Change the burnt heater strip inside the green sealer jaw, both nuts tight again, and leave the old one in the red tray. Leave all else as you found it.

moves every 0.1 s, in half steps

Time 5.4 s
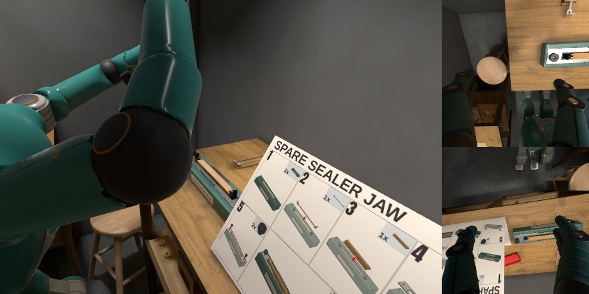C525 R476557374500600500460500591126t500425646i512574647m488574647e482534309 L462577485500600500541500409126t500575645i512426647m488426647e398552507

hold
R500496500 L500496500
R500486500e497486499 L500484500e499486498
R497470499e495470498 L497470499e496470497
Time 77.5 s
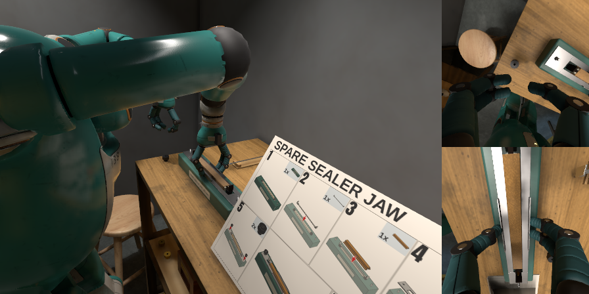C525 R496607432500600500587500549043t500470645i512530646m488530646e500517365 L453594474500600500582500443023t500527630i512486631m488487631e393525517

Rt500537483 Lt500488500
Rt500538482i500469489m500469489 Lt500496499i500502499m500503499
R500496500t500537483 Lt500489495i500508496m500508496
R502492499 Lt500495500i500500499m500500499
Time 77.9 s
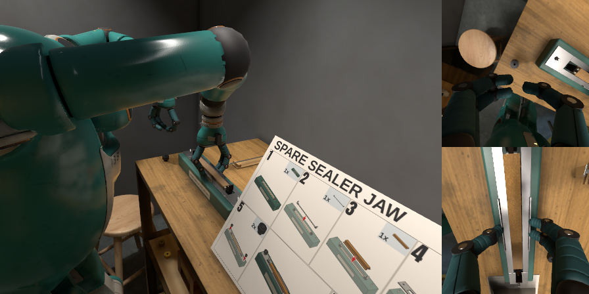C525 R496607432500600500587500549041t500472645i512530646m488530646e500517365 L453594473500600500582500443012t500519629i512490630m488490630e393525517

R503482501 Li500499501m500498501
R502470499 Lt500499502i500497502m500497502
R496460497 Lt500494497i500504498m500504498
R485456492 Lt500498500i500499500m500499500
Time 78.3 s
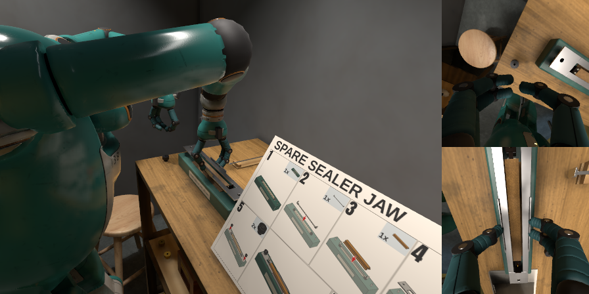C525 R496603432500600500587500549041t500472645i512530646m488530646e500513363 L453594473500600500582500443008t500514629i512489630m488489630e393525517

R466464481
R445480469e497464486
R430498461e497466488
R424510457e496476495
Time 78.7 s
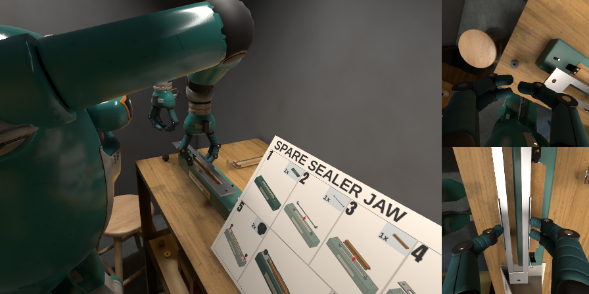C525 R485597426501600500587499549041t500472645i512530646m488530646e500506360 L453593473500600500582500443006t500512629i512489630m488489630e393525517

R432528460e496492502
R448544470e496508511
R464560480e498526519
R480574487e502542521
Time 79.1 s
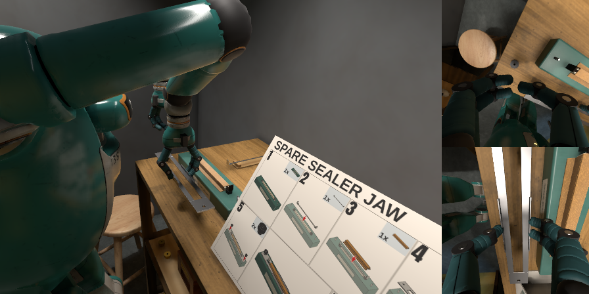C525 R473606419501600500587500549041t500472645i512530646m488530646e499507362 L453594473500600500582500443006t500512629i512489630m488489630e393525517

R491572495e501544520
R497560499e499538516
R500542500
R498524501
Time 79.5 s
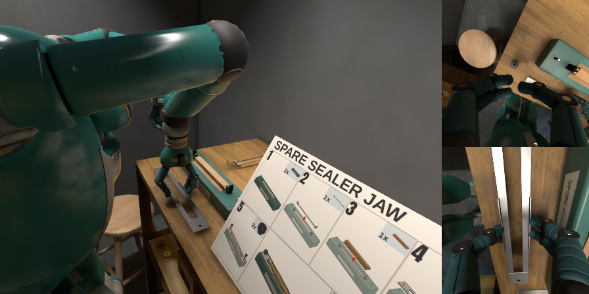C525 R472619419500600500587500549041t500472645i512530646m488530646e499515366 L453593474500600500582500443006t500512629i512489630m488488630e393525517

R500510500
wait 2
Rt500520494i500483496m500483496
R500498500t500499500i500499500m500499500
R500494500t500499500i500501500m500501500
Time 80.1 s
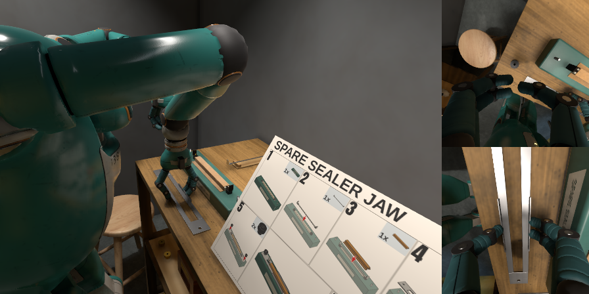C525 R472620419500600500587500549043t500470645i512530646m488530646e499516366 L453594474500600500582500443006t500512629i512489630m488488630e393525517

R502486499t500498500i500503500m500503500
R501466497t500498500i500504500m500504500
R501442497t500495500i500505500m500505500
R503424501t500494500
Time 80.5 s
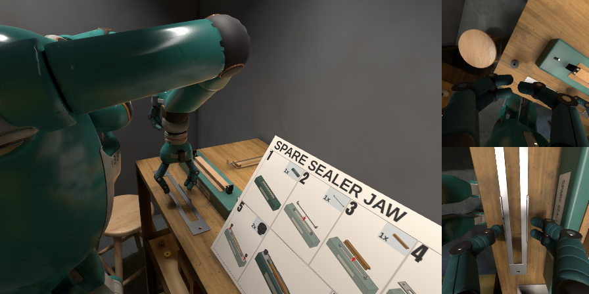C525 R472613418500600500587500549050t500467645i512534646m488534646e499511364 L453594473500600500582500443006t500512629i512489630m488488630e393525517

R507418505e497448479
R524432517e498462483
R544452527e501486488
R567476536e505510497
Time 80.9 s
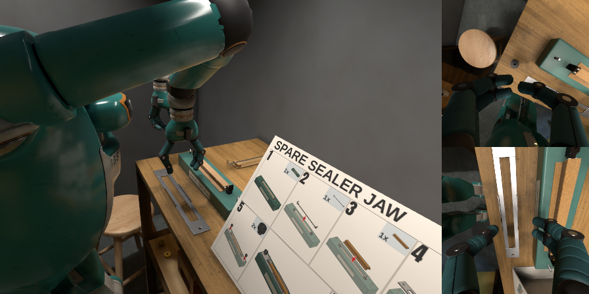C525 R476600421500600500587500549056t500463645i512536646m488536646e499504360 L453594473500600500582500443006t500512629i512489630m488488630e393525517

R579492544e505524506
R576504541e504532513
R565504537
R544506525
